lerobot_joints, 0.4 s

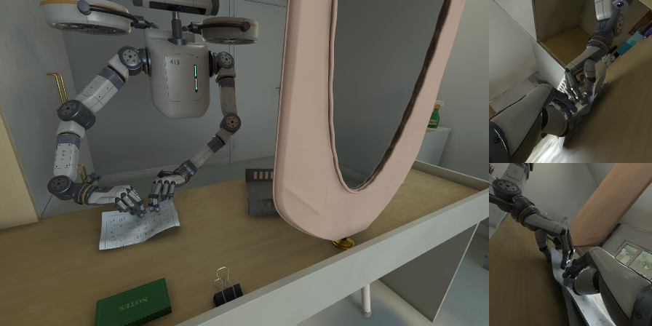R joints 19 48 -49 49 -21 66 52, 399 -235 29, 27 54 -79, 36 71 61, 0, tips 15 42 124, 24 51 125, 6 50 125, -10 41 61, -21 40 55. L joints 28 0 -98 57 -84 -47 122, 394 -184 28, 65 -40 -65, -43 51 -74, 5, tips 15 -36 124, 23 -58 125, 6 -54 125, -10 -41 63, -21 -40 57. Torso joints 632. Camera 1089 -229 438, -83 43 -36, 45 89 2
{"right_j1.pos": 19.1, "right_j2.pos": 48.0, "right_j3.pos": -49.0, "right_j4.pos": 48.9, "right_j5.pos": -21.1, "right_j6.pos": 66.1, "right_j7.pos": 51.9, "right_grip.pos": 0, "right_thumb_x.pos": 15.0, "right_thumb_y.pos": 41.8, "right_thumb_z.pos": 124.3, "right_index_x.pos": 23.5, "right_index_y.pos": 50.5, "right_index_z.pos": 125.4, "right_middle_x.pos": 6.3, "right_middle_y.pos": 50.2, "right_middle_z.pos": 124.9, "right_ring_x.pos": -9.7, "right_ring_y.pos": 41.4, "right_ring_z.pos": 60.7, "right_little_x.pos": -21.2, "right_little_y.pos": 40.2, "right_little_z.pos": 55.1, "left_j1.pos": 27.9, "left_j2.pos": -0.3, "left_j3.pos": -97.9, "left_j4.pos": 56.8, "left_j5.pos": -84.3, "left_j6.pos": -47.2, "left_j7.pos": 122.1, "left_grip.pos": 5, "left_thumb_x.pos": 15.0, "left_thumb_y.pos": -36.0, "left_thumb_z.pos": 123.9, "left_index_x.pos": 23.3, "left_index_y.pos": -58.2, "left_index_z.pos": 125.5, "left_middle_x.pos": 6.5, "left_middle_y.pos": -53.8, "left_middle_z.pos": 124.7, "left_ring_x.pos": -10.0, "left_ring_y.pos": -40.7, "left_ring_z.pos": 63.4, "left_little_x.pos": -21.1, "left_little_y.pos": -39.6, "left_little_z.pos": 57.2, "t1.pos": 632.4}

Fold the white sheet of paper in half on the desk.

{"right_j1.pos": 20.4, "right_j2.pos": 45.0, "right_j3.pos": -49.5, "right_j4.pos": 43.4, "right_j5.pos": -21.8, "right_j6.pos": 68.2, "right_j7.pos": 50.3, "right_grip.pos": 0, "right_thumb_x.pos": 16.0, "right_thumb_y.pos": 52.6, "right_thumb_z.pos": 120.3, "right_index_x.pos": 22.5, "right_index_y.pos": 43.4, "right_index_z.pos": 123.3, "right_middle_x.pos": 5.3, "right_middle_y.pos": 44.2, "right_middle_z.pos": 122.5, "right_ring_x.pos": -9.7, "right_ring_y.pos": 41.4, "right_ring_z.pos": 58.2, "right_little_x.pos": -21.4, "right_little_y.pos": 40.8, "right_little_z.pos": 52.6, "left_j1.pos": 28.0, "left_j2.pos": 1.0, "left_j3.pos": -97.8, "left_j4.pos": 58.2, "left_j5.pos": -84.3, "left_j6.pos": -47.2, "left_j7.pos": 121.9, "left_grip.pos": 9, "left_thumb_x.pos": 14.8, "left_thumb_y.pos": -34.3, "left_thumb_z.pos": 124.9, "left_index_x.pos": 23.3, "left_index_y.pos": -59.5, "left_index_z.pos": 125.5, "left_middle_x.pos": 6.5, "left_middle_y.pos": -57.7, "left_middle_z.pos": 125.8, "left_ring_x.pos": -9.9, "left_ring_y.pos": -40.7, "left_ring_z.pos": 65.3, "left_little_x.pos": -21.1, "left_little_y.pos": -39.6, "left_little_z.pos": 58.0, "t1.pos": 632.4}
